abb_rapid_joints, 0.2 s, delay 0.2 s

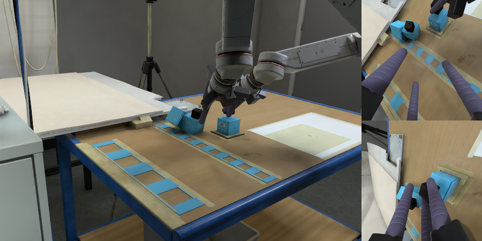R joints 93 33 74 94 26 70 90, 789 -102 104, 71 0 -70, -35 -87 -35, 35. L joints 140 18 24 115 50 15 74, 670 89 148, 57 -30 -76, -63 -75 -18, 88. Torso joints 655. Camera -26 756 435, 74 -59 -32, -61 -79 3
T_ROB_R: MoveAbsJ [93.4,32.8,74.2,94.1,26.3,70.0,90.1], vmax, fine, tool0;
T_ROB_R: g_MoveTo 35.4;
T_ROB_L: MoveAbsJ [140.0,18.3,23.8,115.1,50.0,14.6,74.4], vmax, fine, tool0;
T_ROB_L: g_MoveTo 87.7;
Set_torso [654.9];

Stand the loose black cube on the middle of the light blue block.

T_ROB_R: MoveAbsJ [92.8,32.9,74.0,94.0,25.7,69.6,90.6], vmax, fine, tool0;
T_ROB_R: g_MoveTo 25.9;
T_ROB_L: MoveAbsJ [139.9,18.2,23.8,115.0,50.0,14.7,74.4], vmax, fine, tool0;
